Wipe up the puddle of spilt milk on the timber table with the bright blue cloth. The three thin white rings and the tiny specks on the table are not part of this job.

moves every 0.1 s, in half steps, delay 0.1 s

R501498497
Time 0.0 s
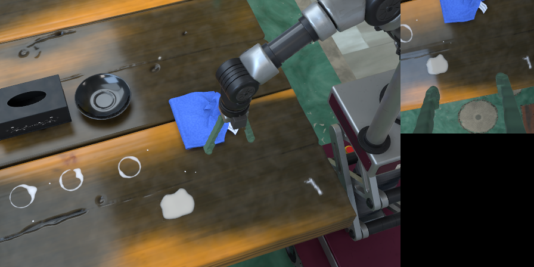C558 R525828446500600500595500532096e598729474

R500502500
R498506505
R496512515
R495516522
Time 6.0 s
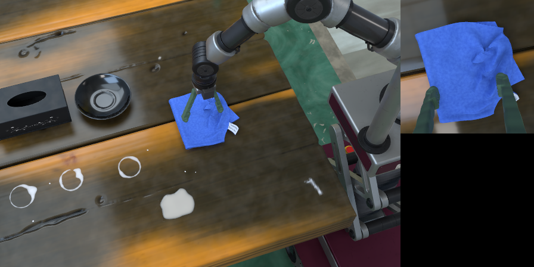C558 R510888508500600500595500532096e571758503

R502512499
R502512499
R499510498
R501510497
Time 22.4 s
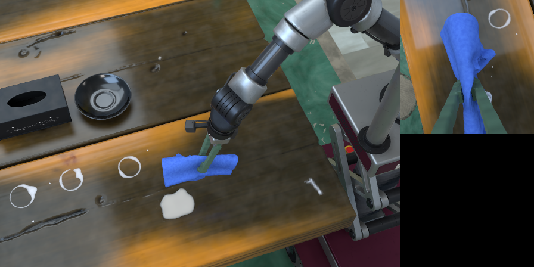C558 R508856445476597492473501596005e584740483

R500502480500494500500
R500502489500496500500
R501500493
R502500495501498502500
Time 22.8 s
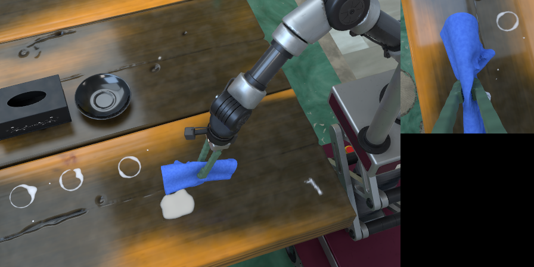C558 R507857442476597491469501595005e582741482

hold
R500500500500500500500
hold
R501500497
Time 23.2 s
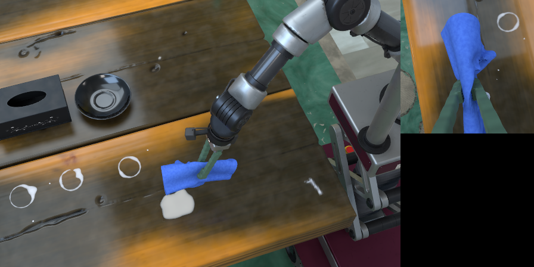C558 R507857442475597491468500595005e583741482

hold
hold
R499504498
R498510496
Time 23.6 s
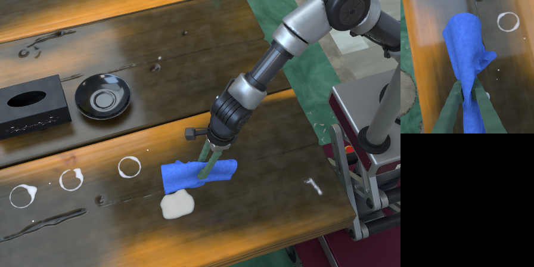C558 R507857441475597491468500595005e583741482

R499518492
R497526488
R496536486
R493542485
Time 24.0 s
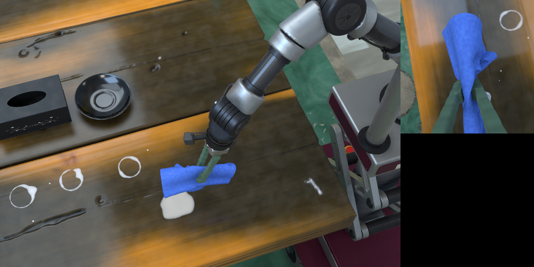C558 R506861440476597491468500595005e581743480

R493546485
R496548486
R498548486
R497546484
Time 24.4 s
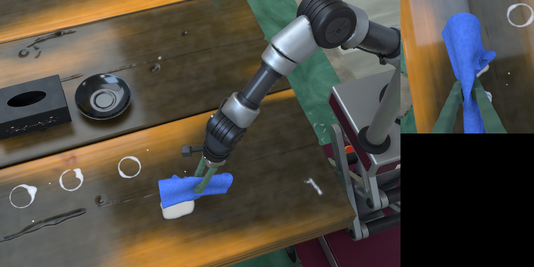C558 R505872437476597491468500595005e577750476

R497546484
R498544486
R499540487
R501536488
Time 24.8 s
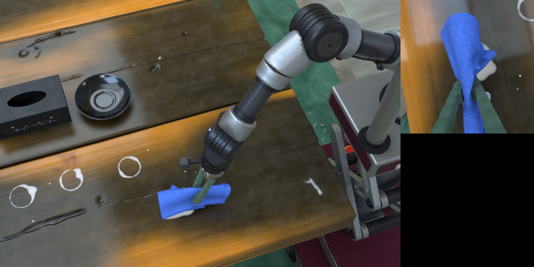C558 R504882434476597491468500595005e573757472

R503532492
R502526495e484520523
R502520495e485516526
R501516497
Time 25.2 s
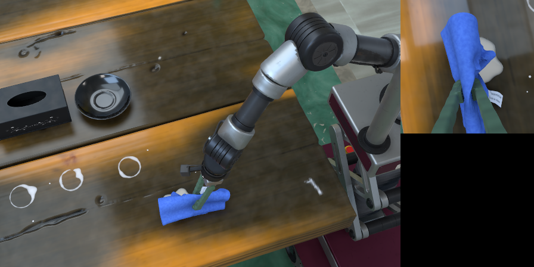C558 R504888433476597491468500595005e571761470

R501512497
R501508497
hold
hold
